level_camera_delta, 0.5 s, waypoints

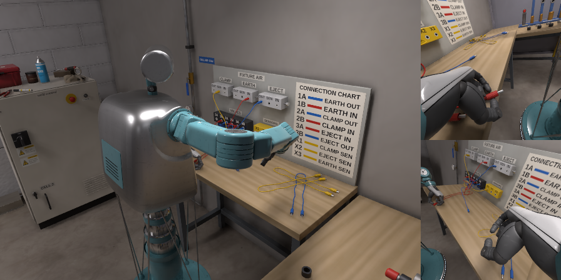R 175 560 1004, -39 90 18, 43 0 90, 8, tips 17 30 106, 18 63 108, 7 44 74. L -141 794 1372, -8 89 -45, -98 0 19, 12, tips 18 -28 107, 18 -65 107, 6 -43 74. Base. Camera 790, -2 41 91, 100 6 0

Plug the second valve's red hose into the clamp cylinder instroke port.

R500500500t500500500i500500500m500500500 L499501500500500500496t499498499i501506501m500500500 B500500500
